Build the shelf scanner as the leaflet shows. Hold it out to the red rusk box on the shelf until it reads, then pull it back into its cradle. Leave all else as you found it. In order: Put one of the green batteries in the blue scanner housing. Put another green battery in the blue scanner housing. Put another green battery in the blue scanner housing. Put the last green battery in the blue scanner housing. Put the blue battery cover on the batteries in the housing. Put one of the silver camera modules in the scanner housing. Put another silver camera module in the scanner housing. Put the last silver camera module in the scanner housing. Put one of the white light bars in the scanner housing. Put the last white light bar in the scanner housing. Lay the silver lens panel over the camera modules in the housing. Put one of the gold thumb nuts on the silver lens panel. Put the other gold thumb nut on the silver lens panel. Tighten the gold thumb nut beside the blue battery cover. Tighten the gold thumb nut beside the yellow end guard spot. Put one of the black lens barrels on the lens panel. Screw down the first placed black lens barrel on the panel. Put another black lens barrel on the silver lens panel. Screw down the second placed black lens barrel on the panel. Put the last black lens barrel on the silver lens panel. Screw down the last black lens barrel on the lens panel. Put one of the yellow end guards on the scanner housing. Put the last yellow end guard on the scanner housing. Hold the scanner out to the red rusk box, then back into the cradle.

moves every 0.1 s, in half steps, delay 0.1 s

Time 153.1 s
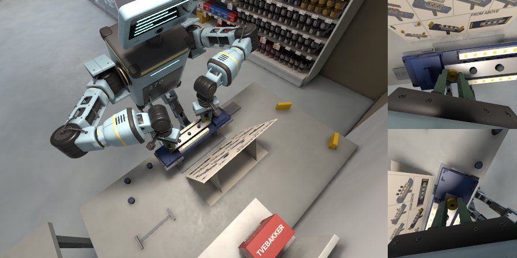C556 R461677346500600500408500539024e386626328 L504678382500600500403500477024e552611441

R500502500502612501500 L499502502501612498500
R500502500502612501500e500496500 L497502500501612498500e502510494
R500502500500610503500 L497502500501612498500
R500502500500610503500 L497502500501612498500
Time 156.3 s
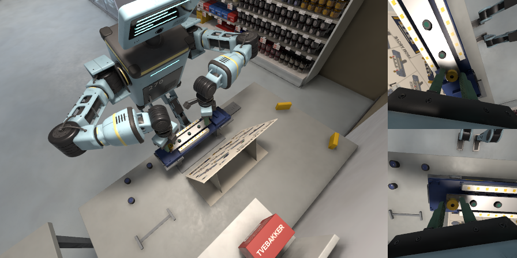C556 R461677346499600500546500589035e386624328 L504678382500600500485500599035e553618440

R500500500501384498500 L500500500497384500500
R500500500500384500500 L500500500500386500500e497484500
R500500500500384500500 L500500500500386500500
R500500500500384500500e503502500 L500500500497384500500
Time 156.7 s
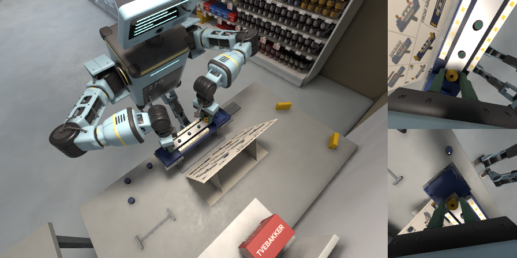C556 R461677346500600500462500593035e386625328 L504678382500600500415500553035e552615441

R500502500500386500500 L500500500498384499500e496482502
R500500500500386500500 L500500500500384500500
R500498500500384500500 L500500500499386502500e493476502
R500502500501384498500 L500502500499386502500
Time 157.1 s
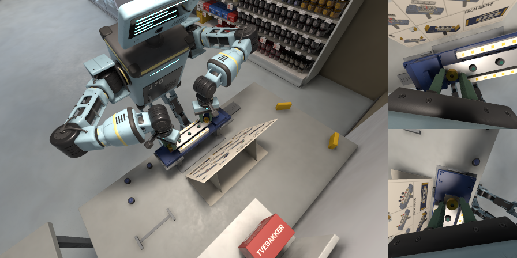C556 R461677346500600500405500531035e386626328 L504678382500600500405500469035e551611441

R500500500501384498500 L500498500498384499500
R500500500500386500500e503500500 L500498500500384500500
R500500500500386500500 L502500501500386500500
R500500500500384500500 L500500500500384500500e489474501
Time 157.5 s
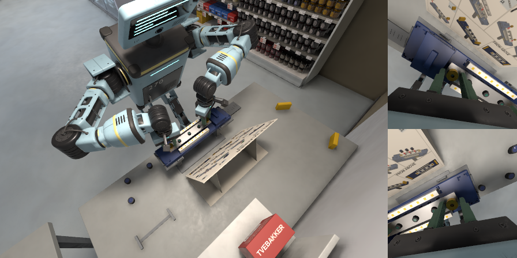C556 R461677346500600500415500448035e387627328 L504678382500600500462500407035e550607441

R500500500498392499500 L500500500498392499500
R500500500498432499500 L500500500498434499500
R500500500500476500500 L500500500500476500500
hold
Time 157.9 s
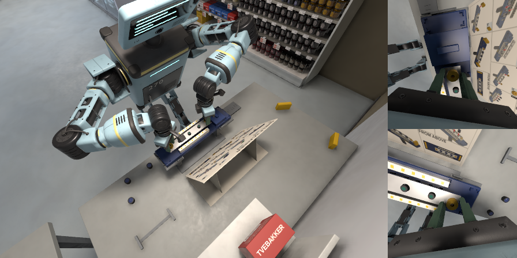C556 R461677346500600500468500405035e387628328 L504678382501600500530500405035e548602441

hold
R500500500500502500465 L500500500500502500465
hold
hold
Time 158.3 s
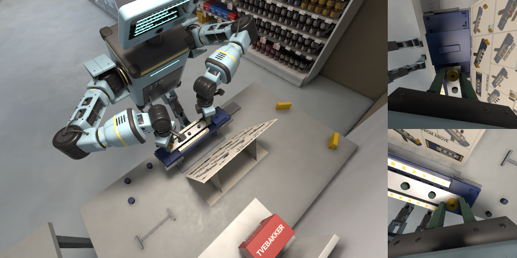C556 R461677346500600500472500404027e387628328 L504678382500600500534500406035e548602441

hold
R500500500500506500500 L499502502500508500500
R500502500500546500500 L499502502500546500500
R500502500500588500500e497492500 L499504502502588501500
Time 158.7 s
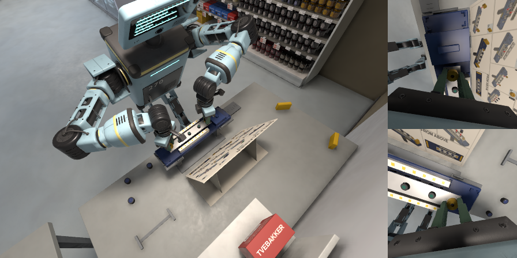C556 R461677346500600500470500405024e387628328 L504678382500600500532500405025e548602441

R500504500500606500500 L499504502502608501500
R500504500502610501500 L502504501503610500500
R500504500502612501500e499496502 L500504500503612500500e506518499
R500504500500612500500 L500504500503612500500
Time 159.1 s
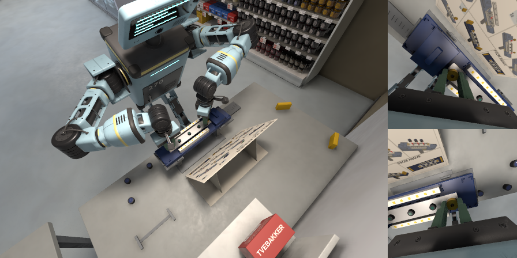C556 R461677346500600500414500449024e387627328 L504678382500600500461500408024e550607441

R500504500500610500500 L500504500503612500500
R500504500500610500500e497494500 L500502500501612498500
R500504500500612500500 L500502500501612498500
R500504500502612501500 L500502500501612498500
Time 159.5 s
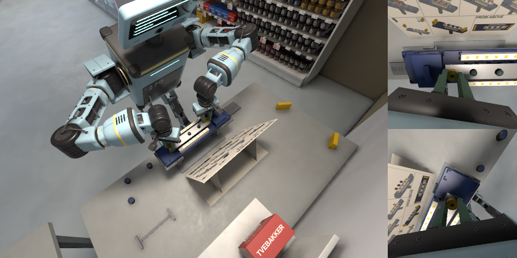C556 R461677346500600500404500529024e386626328 L504678382500600500406500467024e552611441

R500504500502612501500 L498502499501612498500
R500504500502610501500e497492500 L498502499501612498500e502510494
R500504500500610500500 L498502499501612498500
R500504500500612503500 L497502500501612498500
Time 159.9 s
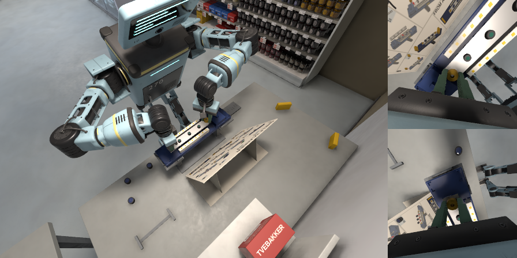C556 R461677346500600500458500591024e386625328 L504678382500600500412500548024e553614441

R500502500502610501500 L497502500501610498500
R500502500500610500500e502492501 L497502500503612500500
R500502500500612500500 L497502500503612500500
R500502500500612500500 L497502500503612500500e501510498
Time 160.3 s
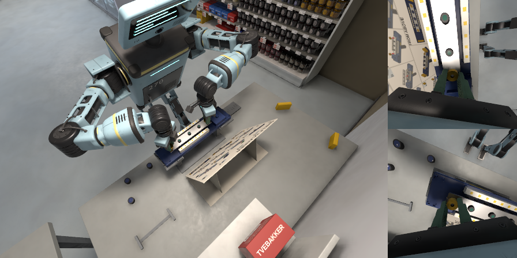C556 R461677346500600500538500592024e386624328 L504678382500600500477500597024e553618441

R500502500500610500500 L497502500503612500500
R500502500502610501500e502490501 L497502500503612500500
R500502500502612501500 L496502502503612500500
R500502500500612500500 L496502502503612500500
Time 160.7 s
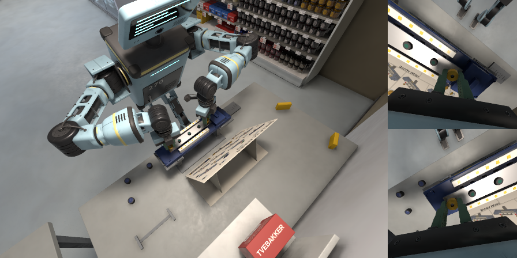C556 R461677346500600500594500534024e386623329 L504678382500600500556500583024e554620440

R500502500499610502500 L497502503503612500500e498508496
R500502500500610503500 L497502503503612500500
R500502500502612501500e502490501 L497502503501610498500
R498502499500604500500 L499502502503604497500
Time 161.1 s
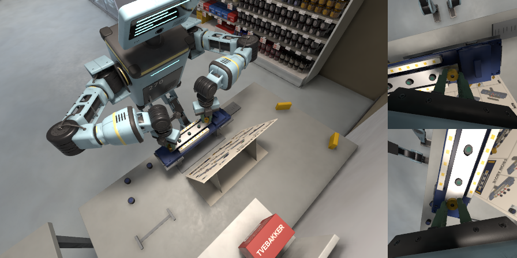C556 R461677346500600500588500453024e386622329 L504678382499600499599501514024e554623440

R498502499500564500500 L499502502503566497500
R498502499500524500500 L499502502501524498500
hold
hold
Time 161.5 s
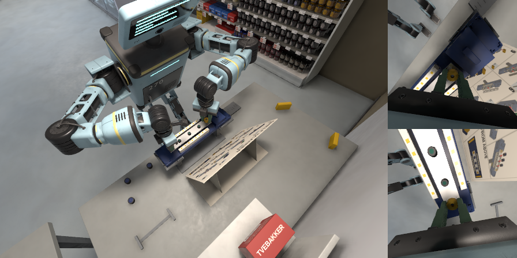C556 R461677346500600500555500416024e386620329 L504678382499600500594500465024e554624440

R500502500500474500511 L499502502501476498511
R500500500500446500500 L499500502501448498500
R500500500500418500500 L500498500500418500500e499486502
R500498500500396500500 L500498500499396502500
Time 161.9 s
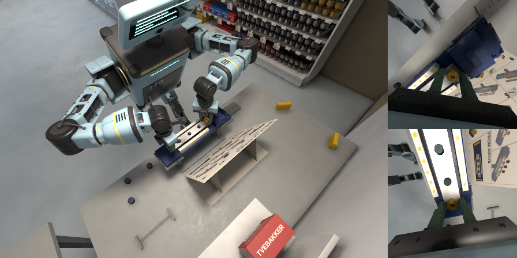C556 R461677346500600500569500428035e386621329 L504678382500600500598500482035e554624440

R500500500500386500500 L502500501497386500500
R500502500500386500500e498504499 L502502501500384500500
R500500500498386499500 L500500500500384500500e499486502
R500498500500384497500 L498500499500386500500
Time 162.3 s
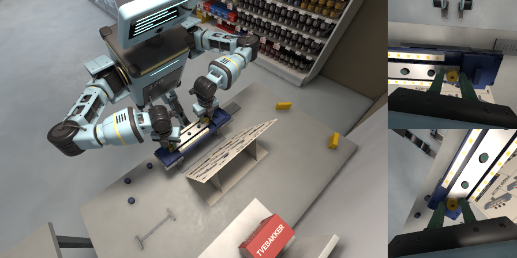C556 R461677346500600500600500501035e386622329 L504678382500600500580500560035e554621440

R500500500501384498500 L500498500497386500500
R500502500500386500500 L500500500497384500500e497486500
R500500500500384500500 L500500500499384502500
R500498500500384500500e500498500 L500500500499384502500
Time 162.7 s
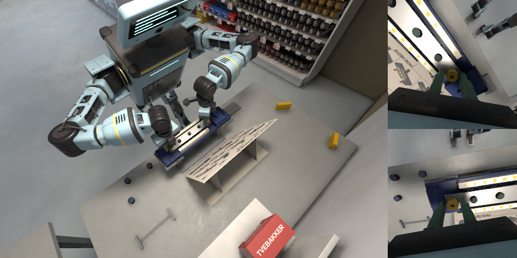C556 R461677346500600500564500577035e386624328 L504678382500600500507500600035e553618441

R500500500500384500500 L500500500500384500500
R500500500500384500500 L500500500500384500500
R500502500501386498500 L500502500500386500500e497484500
R500500500501386498500 L500500500497386500500
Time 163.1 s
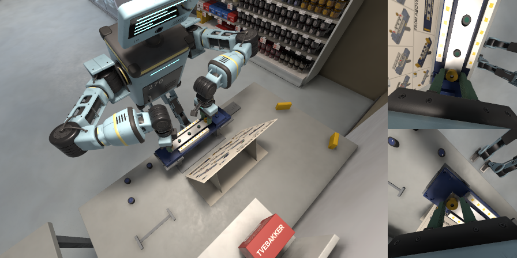C556 R461677346499600500483500598035e387625328 L504678382500600500428500569035e553616440

R500500500498384499500e496502499 L500498500497384500500
R500500500498384499500 L500500500500384500500e493480499
R500500500500384500500 L500500500500386500500
R500500500500384500500 L500500500500386500500
